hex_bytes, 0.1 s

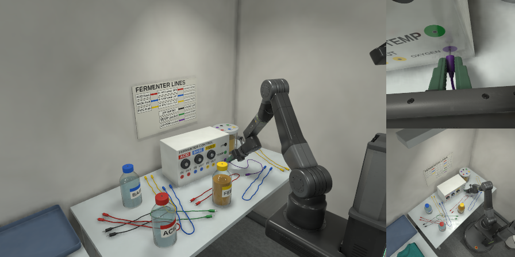R 211 703 1346, -56 69 47, 79 25 56, 12. Base. Camera 1537, -1 33 94, 100 3 0

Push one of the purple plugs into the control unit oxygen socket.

80B7FF812800800800FFD800800800
